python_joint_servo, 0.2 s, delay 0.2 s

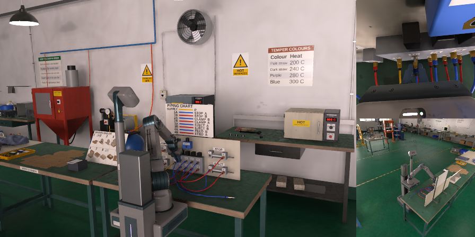R joints -47 34 -32 98 13 26 13, 645 209 935, 48 0 -88, 0 -100 0, 13. Torso joints 455. Base. Camera -1289 -938 1625, 85 50 -16, 50 -86 -3
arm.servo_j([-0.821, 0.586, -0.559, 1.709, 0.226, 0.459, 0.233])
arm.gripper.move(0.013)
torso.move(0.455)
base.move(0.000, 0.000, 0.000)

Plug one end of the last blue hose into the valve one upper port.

arm.servo_j([-0.795, 0.607, -0.542, 1.675, 0.235, 0.463, 0.220])
arm.gripper.move(0.000)
